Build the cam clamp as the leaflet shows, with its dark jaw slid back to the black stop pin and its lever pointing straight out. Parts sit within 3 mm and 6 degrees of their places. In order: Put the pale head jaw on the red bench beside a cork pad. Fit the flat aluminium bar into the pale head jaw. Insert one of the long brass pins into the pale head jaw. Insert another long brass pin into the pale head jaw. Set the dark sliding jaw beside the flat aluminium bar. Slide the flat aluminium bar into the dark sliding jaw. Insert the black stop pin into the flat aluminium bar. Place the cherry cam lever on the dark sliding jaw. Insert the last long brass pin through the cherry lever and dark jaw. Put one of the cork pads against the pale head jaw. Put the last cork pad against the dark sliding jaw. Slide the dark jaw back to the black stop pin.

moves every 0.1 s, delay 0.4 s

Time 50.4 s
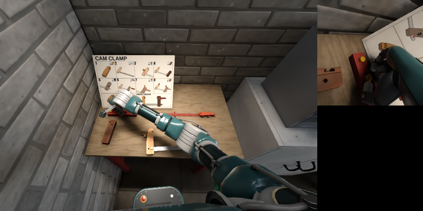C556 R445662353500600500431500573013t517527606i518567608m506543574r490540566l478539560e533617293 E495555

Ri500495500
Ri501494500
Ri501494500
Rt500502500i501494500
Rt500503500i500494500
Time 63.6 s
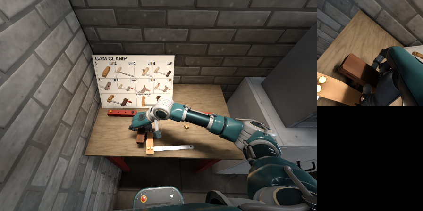C556 R485656319500600500400500505019t517523607i517569608m507545563r490541557l478541551e584607290 E495555

R557500496499496500500
R558500495500497500500
R557500495500497500500
R555500495500497499500
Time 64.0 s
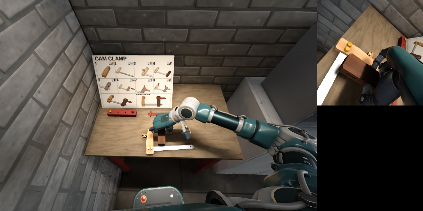C555 R509656318500600500400500500019t517523607i517569608m507545562r490543556l478542551e602597280 E495555

R550502496500497499500
R544504496
R535509497499499500500
R526513497
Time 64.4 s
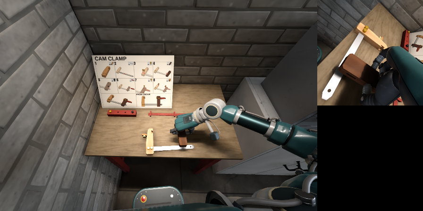C555 R533656316500600500400500495019t517523607i517569608m507545562r490543556l478542550e615586269 E495555

R515515497e501498498
R507514498
R501510499
R499507499
